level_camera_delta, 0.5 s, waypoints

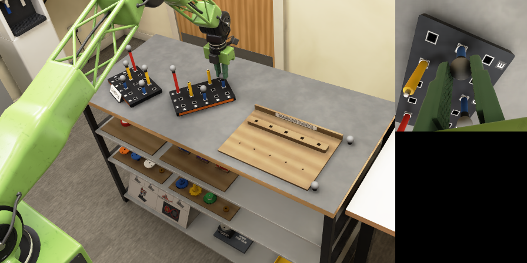R -48 965 1331, 1 100 1, 79 0 -62, 22. Base. Camera 1034, -10 68 73, 99 15 0

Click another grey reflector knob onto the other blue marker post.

R500497500499500500478 B500500500
